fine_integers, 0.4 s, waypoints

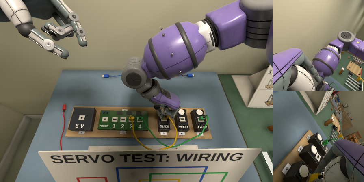R 297 -108 892, -38 -4 -93, -2 -100 5, 3, tips 13 35 123, 16 61 126, 7 45 63, -11 44 56. L 315 114 1199, -53 -63 -57, -77 64 0, 11, tips 15 -28 125, 16 -65 126, 6 -44 74, -10 -40 66. Base. Head 0 59. Camera 136 0 1341, 52 0 -86, 0 -100 0
29724,-10779,89170,30395,-394,-5920,294,1328,3497,12340,1578,6070,12594,673,4512,6278,-1052,4356,5559,31505,11353,119911,9428,-20130,4912,1143,1474,-2804,12463,1556,-6529,12589,617,-4365,7399,-1016,-4042,6618,0,0,0,7,10280

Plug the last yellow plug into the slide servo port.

29524,-10579,88370,30417,-338,-5863,0,2032,7199,10457,2362,2015,10258,669,4513,6269,-1050,4357,5550,31570,11249,119825,9430,-20123,4907,1028,1464,-2809,12466,1551,-6427,12504,607,-4373,7417,-1016,-4042,6627,-40,22,0,22,10135
